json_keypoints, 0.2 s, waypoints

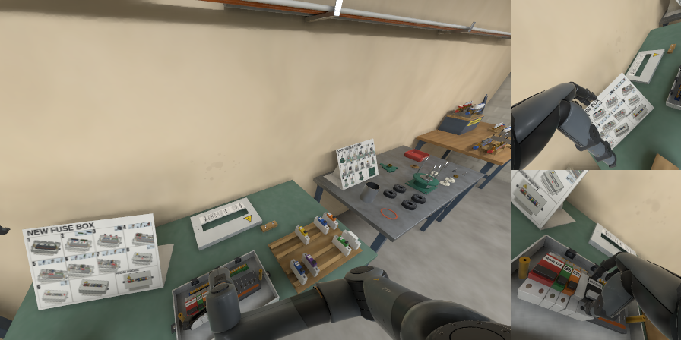R 409 37 923, 1 -1 -100, 100 7 1, 25, tips 16 18 123, 26 74 125, 6 45 63, -14 43 56. L 430 466 1301, 0 0 -100, -97 26 0, 96, tips 17 13 122, 29 -106 123, 6 -107 125, -18 -107 121. Base. Head -14 34. Camera 136 -21 1605, 80 -20 -56, -25 -97 0
{"right": {"points": [407.1, 38.0, 1042.8, 386.5, 35.6, 922.5, 431.0, 38.6, 923.1], "thumb": [15.9, 18.2, 123.2], "index": [26.0, 73.7, 124.8], "middle": [5.6, 45.0, 62.9], "ring": [-13.6, 43.1, 56.0]}, "left": {"points": [430.5, 465.5, 1421.3, 374.4, 480.6, 1301.4, 486.5, 450.7, 1301.3], "thumb": [16.9, 12.7, 121.9], "index": [29.1, -106.0, 123.5], "middle": [5.6, -107.0, 124.6], "ring": [-18.0, -107.0, 121.0]}, "base": [0.0, 0.0, 0.000], "head": [-0.250, 0.599]}

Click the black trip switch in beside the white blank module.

{"right": {"points": [405.9, 37.6, 1045.7, 392.9, 35.5, 925.5, 422.3, 37.5, 925.9], "thumb": [17.7, 26.3, 123.0], "index": [25.0, 65.7, 123.8], "middle": [5.6, 45.0, 62.7], "ring": [-13.5, 43.2, 55.9]}, "left": {"points": [429.8, 465.2, 1421.6, 374.2, 480.4, 1301.5, 486.2, 450.4, 1301.8], "thumb": [16.8, 12.6, 122.0], "middle": [5.6, -106.9, 124.6]}, "base": [0.1, 0.0, -0.001], "head": [-0.253, 0.586]}
